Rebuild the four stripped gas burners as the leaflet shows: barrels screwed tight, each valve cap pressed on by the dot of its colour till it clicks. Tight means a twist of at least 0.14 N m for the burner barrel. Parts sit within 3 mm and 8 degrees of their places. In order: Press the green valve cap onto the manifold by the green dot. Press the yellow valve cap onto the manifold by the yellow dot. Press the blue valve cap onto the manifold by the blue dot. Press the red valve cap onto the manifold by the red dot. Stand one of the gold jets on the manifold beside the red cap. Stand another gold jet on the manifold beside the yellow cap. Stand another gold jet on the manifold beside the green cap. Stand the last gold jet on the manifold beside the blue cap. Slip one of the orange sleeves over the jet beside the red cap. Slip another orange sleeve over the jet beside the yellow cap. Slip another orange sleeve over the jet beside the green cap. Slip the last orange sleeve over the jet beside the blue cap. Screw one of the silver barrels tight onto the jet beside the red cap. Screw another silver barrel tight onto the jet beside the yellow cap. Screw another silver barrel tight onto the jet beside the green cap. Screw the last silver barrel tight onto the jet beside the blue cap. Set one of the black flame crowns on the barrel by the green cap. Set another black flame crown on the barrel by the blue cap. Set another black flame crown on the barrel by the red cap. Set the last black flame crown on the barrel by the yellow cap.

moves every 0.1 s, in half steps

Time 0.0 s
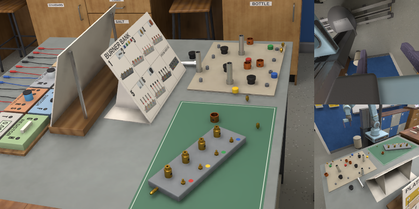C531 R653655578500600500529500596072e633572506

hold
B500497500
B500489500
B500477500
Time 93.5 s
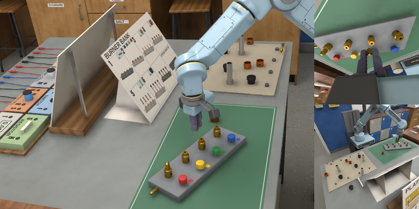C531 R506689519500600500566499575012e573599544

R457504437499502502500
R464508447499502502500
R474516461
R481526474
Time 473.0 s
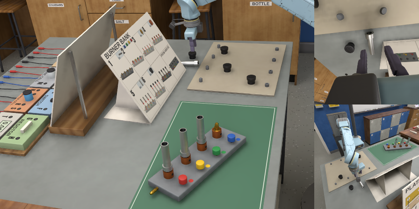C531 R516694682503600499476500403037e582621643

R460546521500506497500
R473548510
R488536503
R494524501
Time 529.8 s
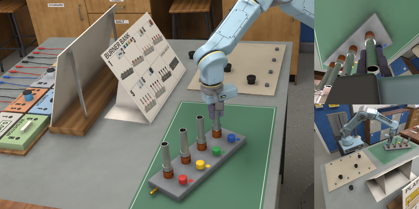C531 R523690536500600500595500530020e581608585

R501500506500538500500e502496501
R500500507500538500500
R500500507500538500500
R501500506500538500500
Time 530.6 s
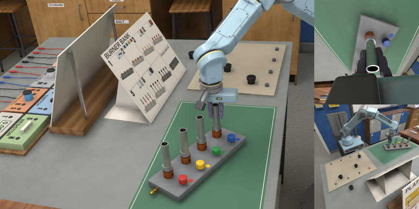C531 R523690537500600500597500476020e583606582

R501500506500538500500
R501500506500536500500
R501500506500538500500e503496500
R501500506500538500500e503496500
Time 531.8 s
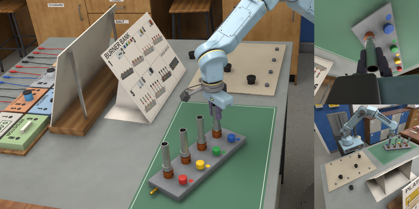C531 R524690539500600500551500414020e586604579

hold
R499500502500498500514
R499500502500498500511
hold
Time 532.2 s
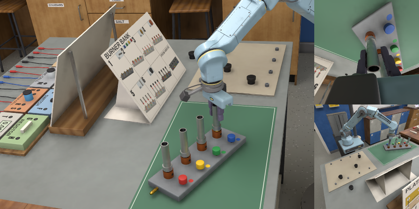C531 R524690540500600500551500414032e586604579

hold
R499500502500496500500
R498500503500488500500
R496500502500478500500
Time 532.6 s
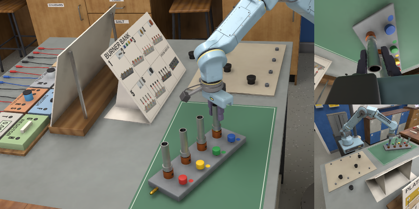C531 R523690540500600500555500416032e586604579

R496500499500468500500
R497500498500462500500
R497500498500460500500
R498500496500460500500
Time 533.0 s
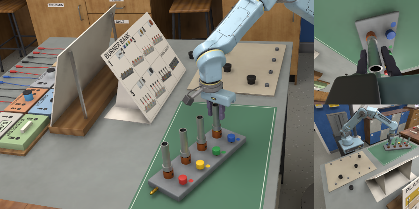C531 R523690539500600500577500437032e584605580

R498500496500462500500
R498500496500462500500
R498502496500462500500
R498502496500462500500
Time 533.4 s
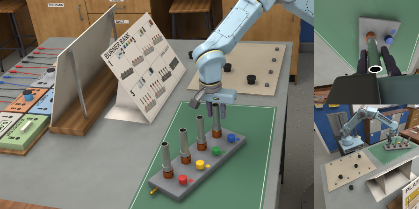C531 R522690539500600500592500462032e583606581

R499500494500462500500
R499498494500460500500
R501500496500462500500
R501500496500462500500
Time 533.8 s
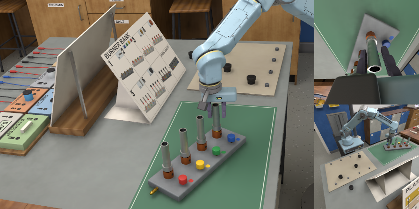C531 R522690537500600500600500491032e582607582

R501500496500462500500
R499498494500462500500
R501500496500462500500
R501500496500460500500
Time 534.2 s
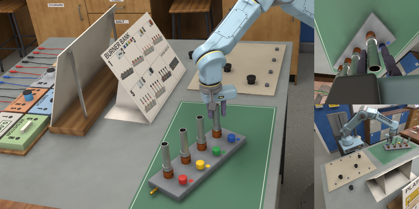C531 R522690536500600500598500521032e581608583

R501500496500462500500
R502502494500462500500e491506509
R503502495500460500500e493506510
R502500497500462500500e495504507
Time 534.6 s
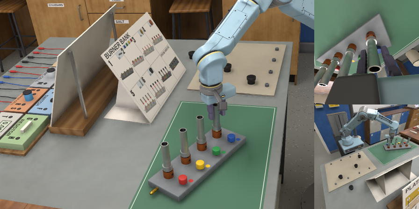C531 R522690535500600500587500549032e580609585

R503498495502462501500e498504503
R503498495500462500500
R503500495500462500500
R504500498500462500500
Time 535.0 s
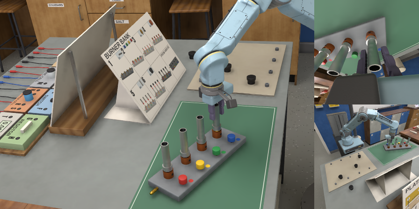C531 R523690534500600500570500572032e580610586

R504502498500460500500
R503502500500460500500
R504500498500462500500
R505500496500462500500
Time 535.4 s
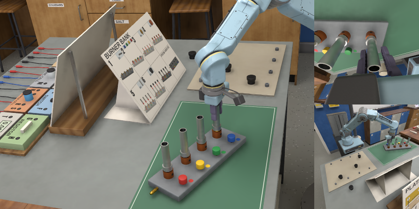C531 R524690534500600500548500588032e579610587

R504500498500462500500
R503502500500462500500
R506500499500462500500
R506500499500460500500e495504511
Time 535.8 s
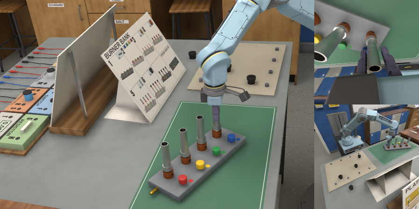C531 R525690534500600500520500598032e579610588

R504500501500462500500e495504511
R504500501500462500500e496504509
R504500501502462501500
R504500501500462500500
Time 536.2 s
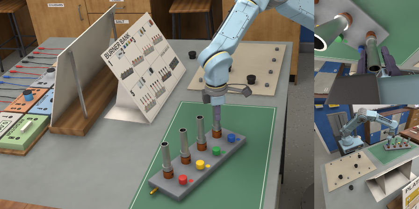C531 R526690534500600500487500599032e578611590

R503500502500462500500
R505500503500462500500
R506500502500462500500
R504500501500460500500
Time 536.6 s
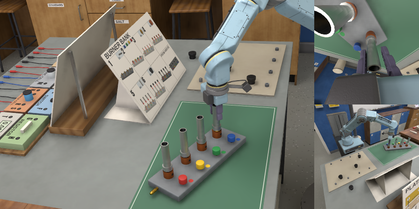C531 R527690534500600500459500591032e578611592

R504500501500460500500
R503500502500462500500
R502500504500462500500
R502500504500462500500e494506513
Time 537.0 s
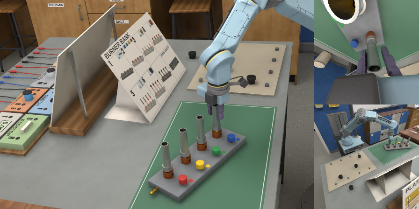C531 R528690535500600500434500575032e577611593

R505500503500462500500
R505500503500462500500
R503500502500462500500
R502500504500462500500
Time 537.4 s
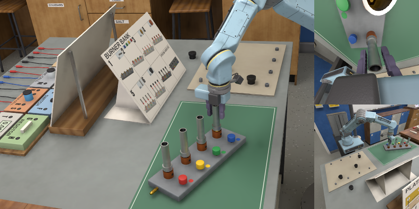C531 R529690535500600500415500552032e577612596

R502500504500460500500
R502500504500462500500
R501500506500462500500
R501500506500462500500
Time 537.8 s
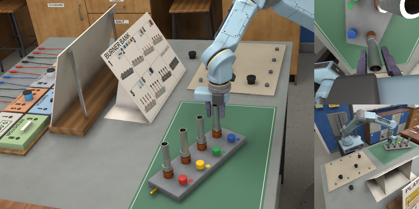C531 R529690537500600500403500525032e576612597

R499500504500462500500
R499500504500462500500e494508513
R499500504500462500500
R499500504500460500500
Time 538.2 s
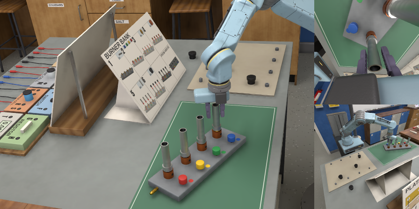C531 R529690537500600500400500500032e575614599

R499500504500460500500
R498500506500462500500
R498500506500462500500
R499500504500462500500
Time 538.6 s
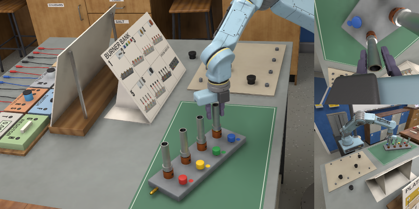C531 R529690539500600500406500466032e575614601

R499500504500462500500
R498500503500462500500
R496500502500462500500e494510508
R493500503500462500500
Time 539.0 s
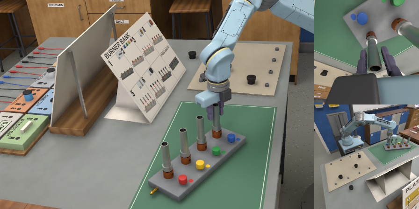C531 R528690539500600500420500440032e574615602

R493500503500462500500
R496500499500470500500
hold
hold
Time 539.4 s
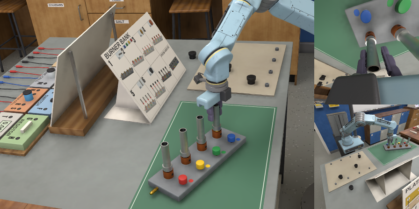C531 R527690539500600500431500427032e574616602

R500500500500500500500
R500500500500500500481
hold
hold
hold
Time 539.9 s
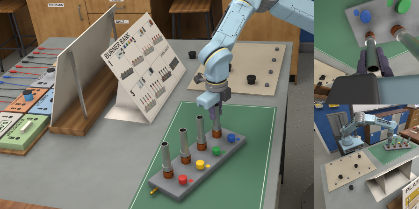C531 R527690539500600500432500427022e574616602

hold
hold
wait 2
R502498501500516500500
R503498500500532500500
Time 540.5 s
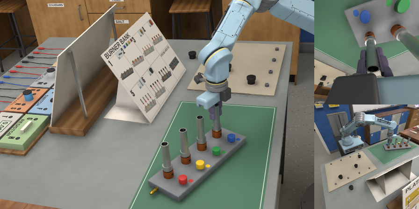C531 R527690539500600500430500428022e574616602

R504498498500538500500
R504500498500540500500
R504498498500540500500
R504498498500540500500e500500500
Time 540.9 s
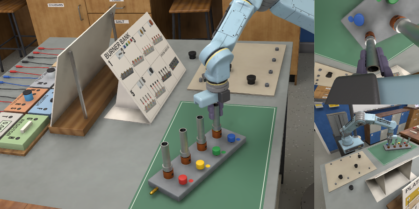C531 R528690539500600500411500454022e575615601

R502498497500540500500
R502498497500540500500
R502498497500540500500
R502498497500538500500
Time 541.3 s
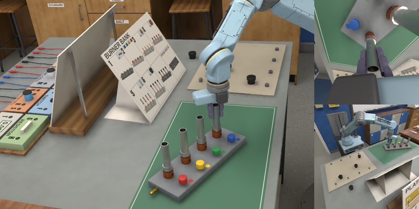C531 R528690538500600500402500482022e575615600

R501498498500538500500
R501500498500540500500
R500500497500540500500
R500500497500538500500
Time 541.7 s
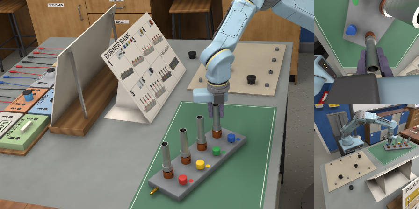C531 R528690537500600500401500511022e575613598

R500500497500538500500
R498500499500540500500
R498498499500538500500e501500498
R498498499500538500500
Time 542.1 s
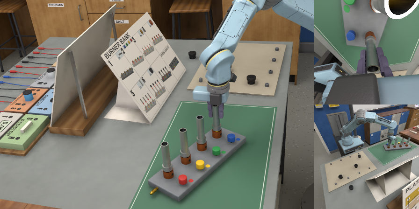C531 R528690536500600500408500539022e576613597

R498498499500538500500
R498498499500540500500
R497498498500538500500
R497498498500538500500
